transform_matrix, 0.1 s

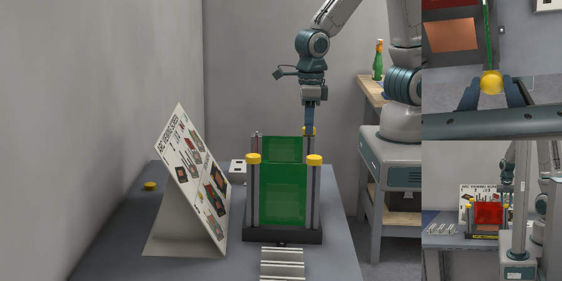R 360 175 219, 0 0 -100, -4 -100 0, 35. Base. Camera 495 1586 619, 9 -95 -30, -100 -9 -2
matrix: 0.999 -0.036 0.002 0.360 -0.036 -0.999 0.001 0.175 0.002 -0.001 -1.000 0.219; gripper: 0.035
base: 0.000 0.000 0.000

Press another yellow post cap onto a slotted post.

matrix: 0.999 -0.036 0.002 0.360 -0.036 -0.999 0.001 0.174 0.002 -0.001 -1.000 0.219; gripper: 0.025
